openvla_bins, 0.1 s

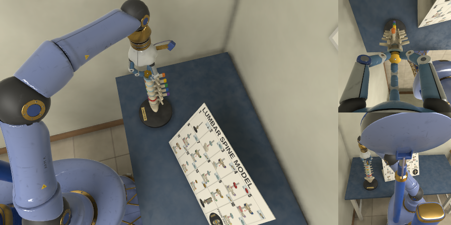R -76 -140 802, 4 42 91, -31 87 -39, 21, tips 0 -18 145, 17 11 146, -16 8 145. Base. Camera 1001, -3 -42 -91

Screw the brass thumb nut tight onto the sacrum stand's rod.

128 128 128 128 126 124 12 128 123 130 134 130 131 124 133 131 128 128 128
